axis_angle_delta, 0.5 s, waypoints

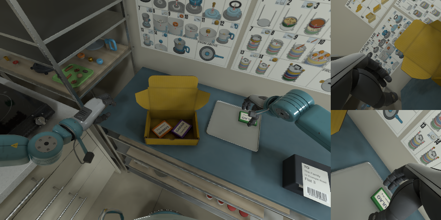R 495 -336 102, 2 1 -100, 99 -11 2, 67, tips 15 6 124, 22 88 125, 4 87 125. L 462 198 182, 64 -18 -75, -65 40 -65, 24, tips 15 -27 124, 21 -67 126, 4 -66 125. Base. Head 0 52. Camera 117 0 621, 62 0 -79, 0 -100 0

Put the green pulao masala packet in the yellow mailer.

right position: 4.1 -7.3 -2.3; rotation: -0.01 0.06 -1.00 15.6; gripper: 6.7; thumb: 0.0 0.0 0.0; index: 0.0 0.1 0.0; middle: 0.0 0.0 0.0
left position: 0.0 0.0 0.0; gripper: 2.4; thumb: 0.0 0.0 0.0; index: 0.0 0.0 0.0; middle: 0.0 -0.1 0.0
base: 0.0 0.0 0.0
head: 0.1 0.0
